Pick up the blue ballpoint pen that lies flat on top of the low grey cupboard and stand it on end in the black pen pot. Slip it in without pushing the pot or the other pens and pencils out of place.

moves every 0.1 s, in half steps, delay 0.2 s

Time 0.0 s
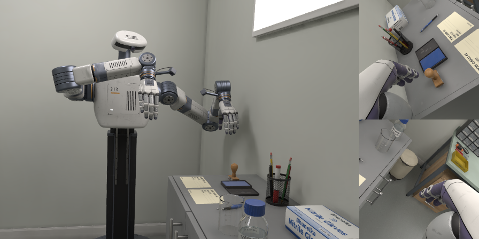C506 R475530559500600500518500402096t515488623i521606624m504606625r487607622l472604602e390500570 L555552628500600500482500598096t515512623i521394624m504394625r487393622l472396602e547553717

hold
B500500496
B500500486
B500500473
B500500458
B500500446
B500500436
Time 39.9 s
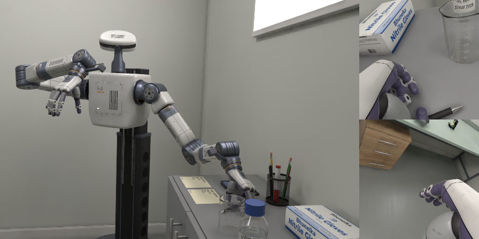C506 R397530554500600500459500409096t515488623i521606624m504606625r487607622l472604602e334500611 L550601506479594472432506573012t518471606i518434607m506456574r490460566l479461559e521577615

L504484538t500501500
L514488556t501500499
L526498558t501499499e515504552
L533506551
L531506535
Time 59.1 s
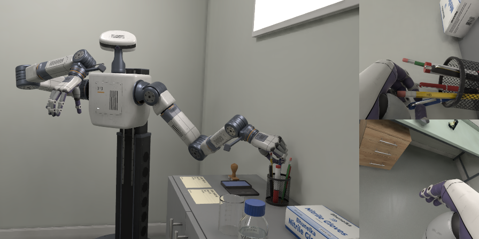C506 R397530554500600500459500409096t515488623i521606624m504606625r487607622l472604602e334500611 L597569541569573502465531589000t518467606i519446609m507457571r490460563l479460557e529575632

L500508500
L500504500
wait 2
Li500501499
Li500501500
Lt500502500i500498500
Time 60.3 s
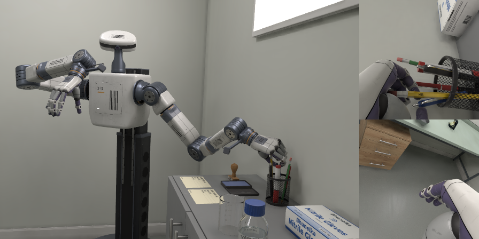C506 R397530554500600500459500409096t515488623i521606624m504606625r487607622l472604602e334500611 L597571541569573502465531588007t518471606i519442608m507456572r490460564l479460557e528576632

Lm500500502
Lr500500501
Ll500501501
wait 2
L501492503
L501482507
L503468514
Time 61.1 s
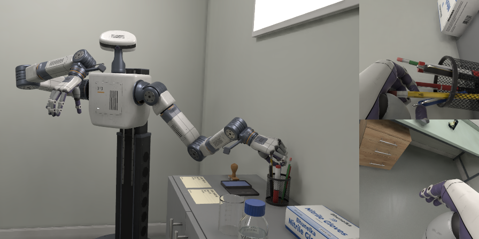C506 R397530554500600500459500409096t515488623i521606624m504606625r487607622l472604602e334500611 L597571542569573502465531588005t518468606i518438608m507457574r490460566l478461560e528576632

L502460520
L504440528
L504424538
L493412553e523478518
L480414568
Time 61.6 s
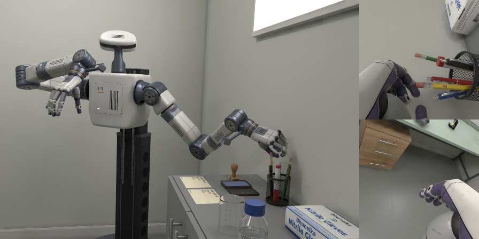C506 R398530553500600500459500409096t515488623i521606624m504606625r487607622l472604602e334500611 L598559547569572502465531588005t518468606i518438608m507457574r490460566l478461560e531573633

L464422580
L454440585
L452460580
L458474565
L472488540
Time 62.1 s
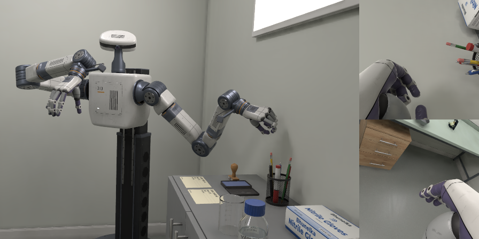C506 R397530554500600500459500409096t515488623i521606624m504606625r487607622l472604602e334500611 L589542565569572501465531588006t518468606i518438608m507457574r490460566l478461560e532572640

hold
hold
hold
hold
hold
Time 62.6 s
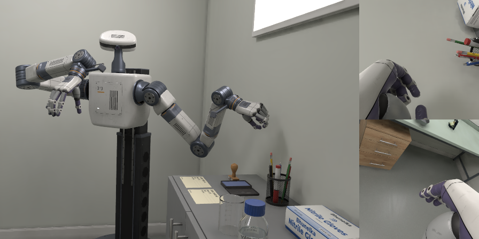C506 R398530553500600500459500409096t515488623i521606624m504606625r487607622l472604602e334500611 L586541570569573502465531588006t518468606i518438608m507457574r490460566l478461560e531574642

hold
hold
hold
hold
hold
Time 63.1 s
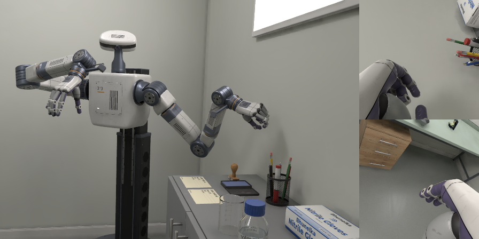C506 R398530554500600500459500409096t515488623i521606624m504606625r487607622l472604602e334500611 L586541570569573502465531588006t518468606i518438608m507457574r490460566l478461560e531574642

hold
hold
hold
hold
hold
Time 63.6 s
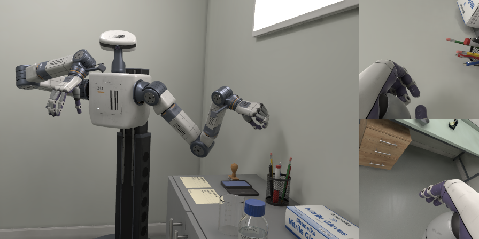C506 R398530554500600500459500409096t515488623i521606624m504606625r487607622l472604602e334500611 L586541570569573502465531588006t518468606i518438608m507457574r490460566l478461560e531574642

done
